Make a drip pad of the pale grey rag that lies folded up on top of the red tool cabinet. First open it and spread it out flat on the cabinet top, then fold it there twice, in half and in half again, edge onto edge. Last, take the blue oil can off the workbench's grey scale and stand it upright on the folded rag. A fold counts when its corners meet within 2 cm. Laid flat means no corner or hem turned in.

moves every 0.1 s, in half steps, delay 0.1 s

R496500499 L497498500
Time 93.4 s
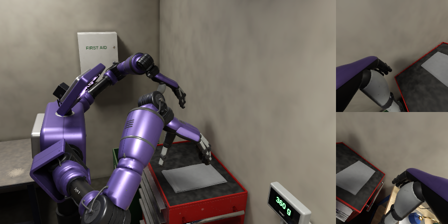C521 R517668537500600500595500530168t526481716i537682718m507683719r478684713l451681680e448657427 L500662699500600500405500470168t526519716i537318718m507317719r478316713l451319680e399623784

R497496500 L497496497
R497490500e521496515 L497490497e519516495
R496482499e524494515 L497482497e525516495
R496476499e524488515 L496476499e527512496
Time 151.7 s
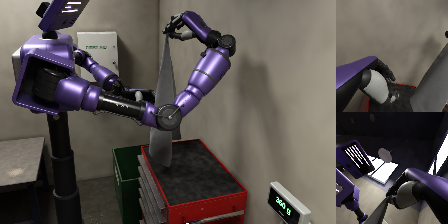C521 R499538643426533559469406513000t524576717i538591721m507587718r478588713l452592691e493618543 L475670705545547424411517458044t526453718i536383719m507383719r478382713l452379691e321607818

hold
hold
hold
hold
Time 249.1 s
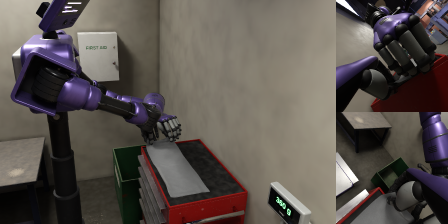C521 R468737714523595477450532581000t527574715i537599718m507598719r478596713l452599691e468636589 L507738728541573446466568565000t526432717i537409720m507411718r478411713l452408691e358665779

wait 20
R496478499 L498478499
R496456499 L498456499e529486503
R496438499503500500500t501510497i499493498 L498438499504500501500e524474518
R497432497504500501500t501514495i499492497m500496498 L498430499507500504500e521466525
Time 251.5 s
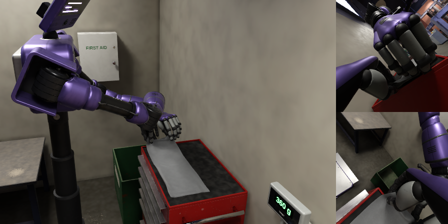C521 R468733714523595477450532581000t527574715i537599718m507598719r478596713l452599691e469635588 L507733728541573446466568565000t526432717i537409720m507411718r478411713l452408691e357664781

R498420496506500502500t502517494i499490497m500495498e529456493 L500414497515500504500e518452538
R500406494509500505500t502520492i499488496m500494497e540438487 L500400497520502504500e521436546
R501396496510500506500t502523491i499486495m500493497e534448481 L500390497523502506500e528424547
R500396494509500508500t503524490i499485495m501492497r500499500l500499500e531448482 L500388497523502506500e535422542
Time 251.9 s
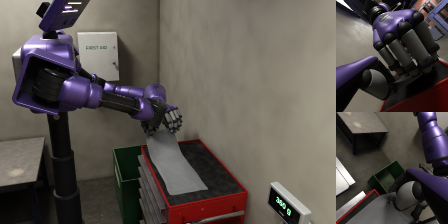C521 R468713714522596485450525583000t527575715i536599719m507598718r478596713l452599691e480623580 L507714728536582457462556574000t526432717i537409720m507412718r478411713l452409691e354647796

R500400494509500508500e531440485 L500388494522502505500e541424535
R500400497508500506500t503524490e526450485 L501390496522502505500e545426527
R500400497508500506500e517466486 L503390497522502505500e553430518
R498400496508500506500t503525490e513474485 L500392494522502505500e556434511
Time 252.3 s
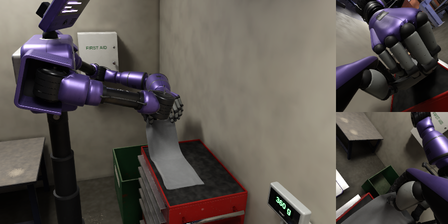C521 R468691714519598494449515584000t527575715i536598719m508598719r478595713l452598691e487611573 L508692728531591473459538583000t526432717i537409720m507412718r478411713l452409691e358627806

R497398495510502506500e513476485 L501390493522502505500e561436505
R497398495510502506500e512478486 L501392493522502505500e567438498
R498400496509500505500e509480489 L502394494523502506500
R497406497506498505500r500499500e506480492 L502400494520500507500
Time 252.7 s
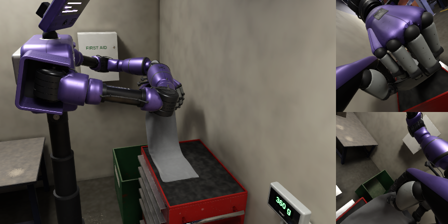C521 R468669714515599503449505586000t527575715i536599719m507598719r478595713l452598691e491605566 L508670728526596491458520589000t526432717i537409720m507412718r478411713l452409691e366610809

R497442497503500503500e503484503 L501436496512500505500
L498478499503502500500
Rl500499500
hold
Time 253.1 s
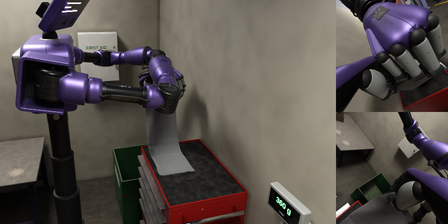C521 R468659713514599507449502586000t527575715i536599719m507598719r478594713l452598691e492602565 L508659727523597499458511590000t526431717i537409720m507412718r478411713l452409691e370605809

R496498499499500502500
R495496496i499485494 L498498496
hold
hold
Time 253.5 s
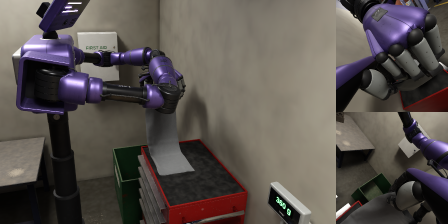C521 R468659713513599506449502586000t527575715i536599719m507598719r478594713l452597691e492602566 L508659727524597498458512590000t526431717i537409720m507412718r478411713l452409691e370606809

hold
hold
Rm500492496
hold
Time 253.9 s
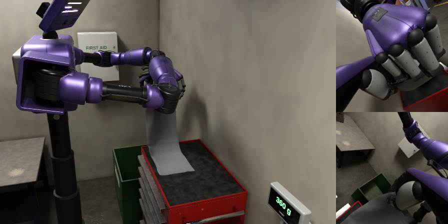C521 R468659714513599506449502586000t527575715i536599719m507598719r478594713l452597691e492602566 L508659728524597498458513590000t526431717i537409720m507412718r478411713l452409691e370606809

hold
hold
hold
hold
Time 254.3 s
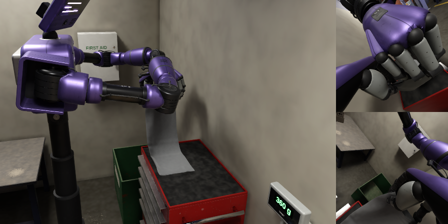C521 R468659714513599506449502586000t527575715i536599719m507598719r478594713l452597691e492602566 L508659728524597498458513590000t526431717i537409720m507412718r478411713l452409691e370606809

hold
hold
hold
hold
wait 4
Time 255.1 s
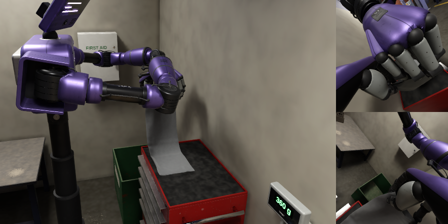C521 R468659714513599506449502586000t527575715i536599719m507598719r478594713l452597691e492602566 L508659727524597498458513590000t526431717i537409720m507412718r478411713l452409691e370606809

hold
hold
hold
hold
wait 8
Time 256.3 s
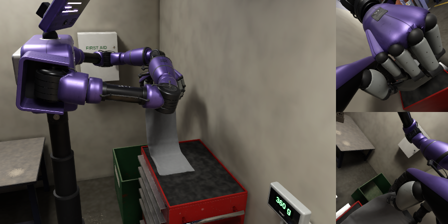C521 R468659714513599506449502586000t527575715i536599719m507598719r478594713l452597691e492602566 L508659727524597498458513590000t526431717i537409720m507412718r478411713l452409691e370606809

hold
hold
hold
hold
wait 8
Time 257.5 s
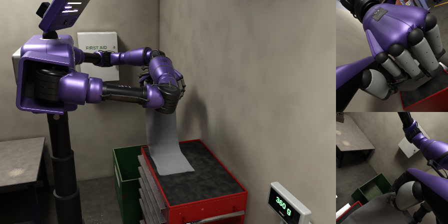C521 R468659714513599506449502586000t527575715i536599719m507598719r478594713l452597691e492602566 L508659727524597498458513590000t526431717i537409720m507412718r478411713l452409691e370606809

hold
hold
hold
hold
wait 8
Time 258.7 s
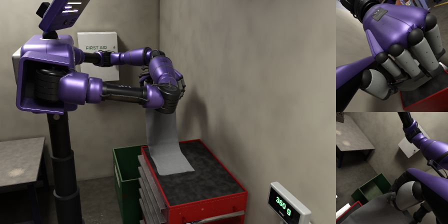C521 R468659714513599506449502586000t527575715i536599719m507598719r478594713l452597691e492602566 L508659727524597498458513590000t526431717i537409720m507412718r478411713l452409691e370606809

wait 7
Li498520492
hold
hold
hold
hold
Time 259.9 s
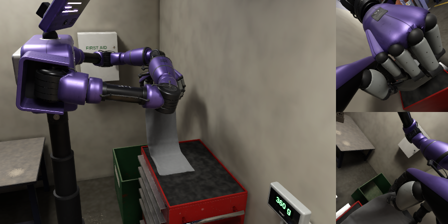C521 R468659714513599506449502586000t527575715i536599719m507598719r478594713l452597691e492602566 L508659727524597498458513590000t526431717i537409720m507412718r478411713l452409691e370606809

hold
hold
hold
hold
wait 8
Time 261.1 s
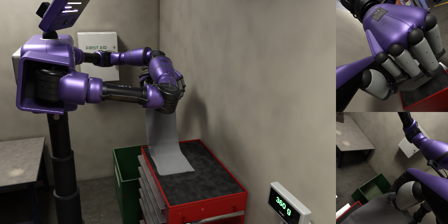C521 R468659714513599506449502586000t527575715i536599719m507598719r478594713l452597691e492602566 L508659727524597498458513590000t526431717i537409720m507412718r478411713l452409691e370606809

hold
hold
hold
hold
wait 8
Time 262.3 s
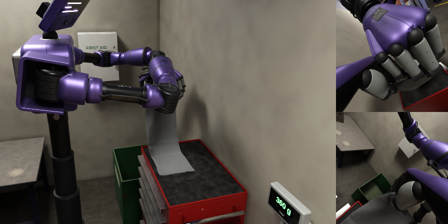C521 R468659714513599506449502586000t527575715i536599719m507598719r478594713l452597691e492602566 L508659727524597498458513590000t526431717i537409720m507412718r478411713l452409691e370606809

hold
hold
hold
hold
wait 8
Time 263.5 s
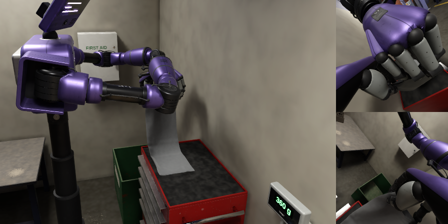C521 R468659714513599506449502586000t527575715i536599719m507598719r478594713l452597691e492602566 L508659727524597498458513590000t526431717i537409720m507412718r478411713l452409691e370606809

hold
hold
hold
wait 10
R504510459507500501500 L506508458506500502500
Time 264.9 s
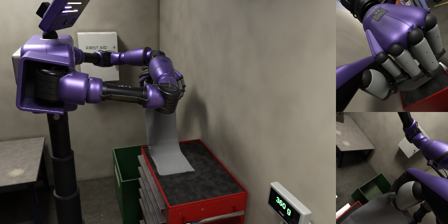C521 R468659714513599506449502586000t527575715i536599719m507598719r478594713l452597691e492602566 L508659727524597498458513590000t526431717i537409720m507412718r478411713l452409691e370606809

R511522418513500503500 L515518416513500503500
R520528392516500506500 L523524389517500504500
R525526390515500507500 L524518384517500504500e604500441
R517530402514498509500 L518518398517502501500e601496439
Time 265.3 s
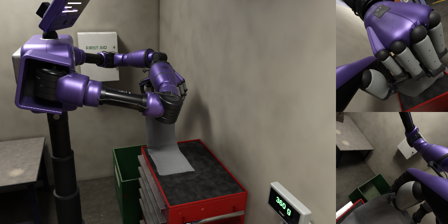C521 R471663698513598517449492586000t527575715i536599719m507598719r478594713l452597691e495614539 L511664711520598506457503590000t526431717i537409720m507412718r478412713l452409691e386606801

R511538415509498508500 L513522409516502500500
R513548422506498508500e482548409 L512532411513502500500
R519554425505500507500 L518540410511502499500
R519560430505500507500 L519552422510502501500
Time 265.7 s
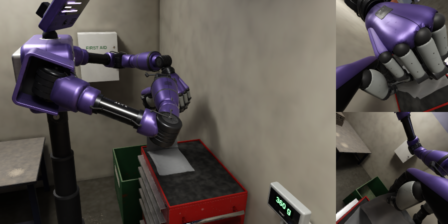C521 R474671680508596528449480584000t527575715i536599719m507598719r478594713l452597691e490625513 L515670692516597518458490590000t526431717i537409720m507412718r478412713l452409691e404605787

R516564440506500505500 L514560436510502501500
R513566448506500505500 L511564447510502501500
R513568448506500505500 L511564447510500498500e550526435
R516570443506500505500 L515564442510500498500e548522433
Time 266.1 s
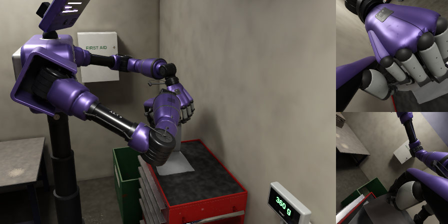C521 R478685668505593535450472582000t527575715i536599719m507598719r478594713l452597691e482636496 L519684679512595527458480589000t526431717i537409720m507412718r478412713l452409691e416609774

R516568443507500504500 L515564442510502501500
R517566446507500504500 L515564445510502501500
R514568449507500504500 L514564446510502498500
R513564451507502504500e465534473 L512564445510502498500
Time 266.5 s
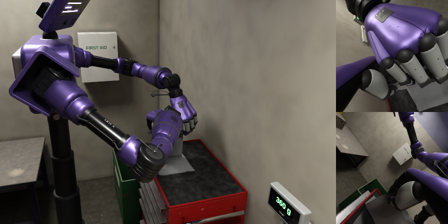C521 R481698657502591542450465579000t527575715i536599719m507598719r478594713l452597691e474642485 L522697668510593535459472587000t526431717i537409720m507412718r478412713l452409691e423612762

R511562452506502502500 L512562445508502499500
R512552458504500501500 L510552454507502498500
R508548465503500503500 L508544465504502495500
R506542474 L505538473501502496500
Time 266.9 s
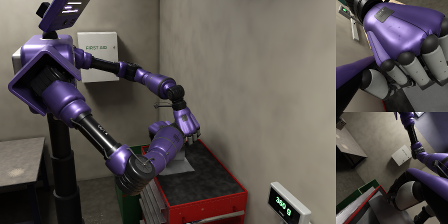C521 R485712646500587549451457576000t527575715i536599719m507598719r478594713l452597691e462651475 L526712656507590544460463584000t526431717i537409720m507412718r478412713l452409691e432617743

R503540474499500502500 L505536475501502496500
R505536473502500501500 L505536473503502497500
R506538471503500500500 L506536471504500498500e512516445
R506538471502500501500 L506536471504500498500e512518442
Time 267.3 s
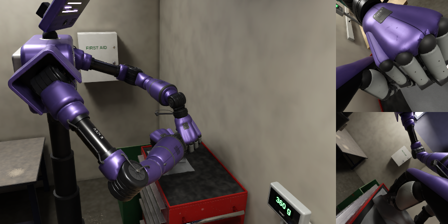C521 R486720641499586552452454575000t527575715i536599719m507598719r478594713l452597691e457655472 L527720651507588546461460583000t526431717i537409720m507412718r478412713l452409691e434620733

R506536474502502501500 L506534471503502497500e511518444
R503538474502502501500 L505536473503502497500
R505538473503500500500e491518516 L506534474503502497500
R505538473502500501500e495518519 L504534470503502497500
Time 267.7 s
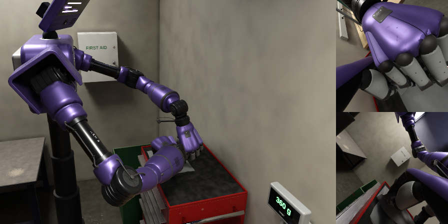C521 R488728635498584554453451573000t527575715i536599719m507598719r478594713l452597691e452659470 L529729645506587549461456581000t526431717i537409720m507412718r478412713l452409691e436623722

R505536475502500501500e496520520 L505534473503502497500
R502522486 L500520484
L498502496500500497500
hold
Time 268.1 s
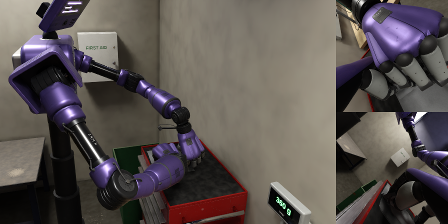C521 R490735631497582557453449572000t527575715i536599719m507598719r478594713l452597691e449661470 L530735641506585552462454580000t526431717i537409720m507412718r478412713l452409691e436625716

hold
hold
hold
Rt502520492i499487495m500493497
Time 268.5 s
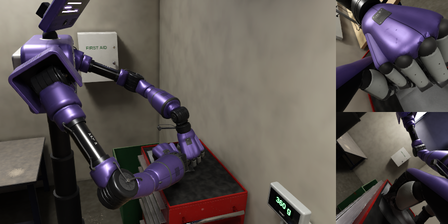C521 R490735631498583556452450573000t527575715i536599719m507598719r478594713l452597691e450660470 L531735641507586551461455580000t526431717i537409720m507412718r478412713l452409691e436625717

Rt501514495i500490497m500495498
Rt501508498i500494498m500497499
hold
hold
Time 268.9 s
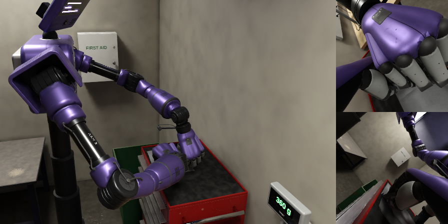C521 R490734631498583556453450573000t527574716i537599719m506598719r478594713l452597691e450660470 L530735641507586551461455580000t526431717i537409720m507412718r478412713l452409691e436625717

Ri499493498m501496498
hold
hold
hold
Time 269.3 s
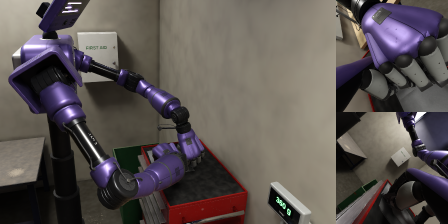C521 R490734631498583556453450572000t527574716i536599719m507598719r478594713l452597691e450660470 L531735641507586551461455580000t526431717i537409720m507412718r478412713l452409691e436625717

hold
hold
hold
hold
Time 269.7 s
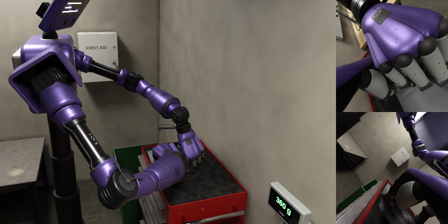C521 R490734631498583556453450572000t527574716i536599719m507598719r478594713l452597691e450660470 L531735641507586551461455580000t526431717i537409720m507412718r478412713l452409691e436625717

hold
hold
hold
hold
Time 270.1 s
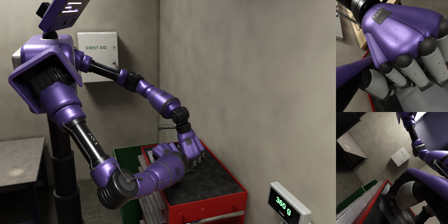C521 R490734631498583556453450572000t527574716i536599719m507598719r478594713l452597691e450660470 L531735641507586551461455580000t526431717i537409720m507412718r478412713l452409691e436625717

hold
hold
hold
hold
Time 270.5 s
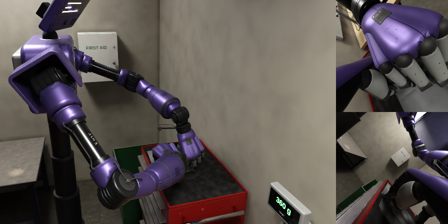C521 R490734631498583556453450572000t527574716i536599719m507598719r478594713l452597691e450660470 L531735641507586551461455580000t526431717i537409720m507412718r478412713l452409691e436625717

hold
hold
hold
hold
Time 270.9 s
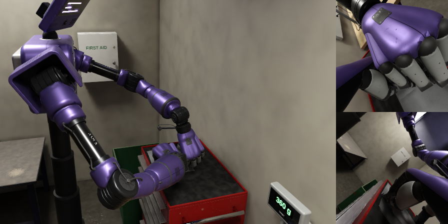C521 R490734631498583556453450572000t527574716i536599719m507598719r478594713l452597691e450660470 L531735641507586551461455580000t526431717i537409720m507412718r478412713l452409691e436625717

hold
hold
hold
hold
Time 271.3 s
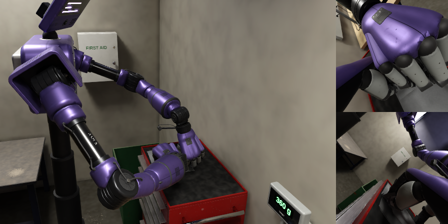C521 R490734631498583556453450572000t527574716i536599719m507598719r478594713l452597691e450660470 L531735641507586551461455580000t526431717i537409720m507412718r478412713l452409691e436625717

hold
hold
hold
hold
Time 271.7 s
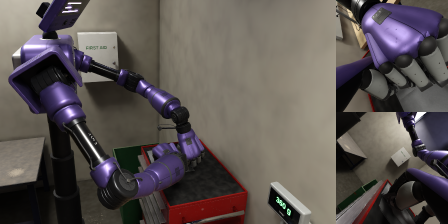C521 R490734631498583556453450572000t527574716i536599719m507598719r478594713l452597691e450660470 L531735641507586551461455580000t526431717i537409720m507412718r478412713l452409691e436625717

hold
hold
hold
hold
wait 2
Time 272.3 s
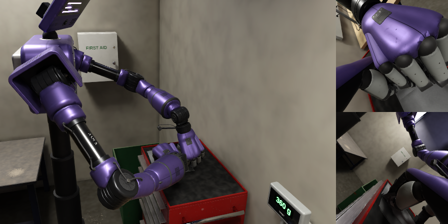C521 R490734631498583556453450572000t527574716i536599719m507598719r478594713l452597691e450660470 L531735641507586551461455580000t526431717i537409720m507412718r478412713l452409691e436625717

hold
hold
hold
hold
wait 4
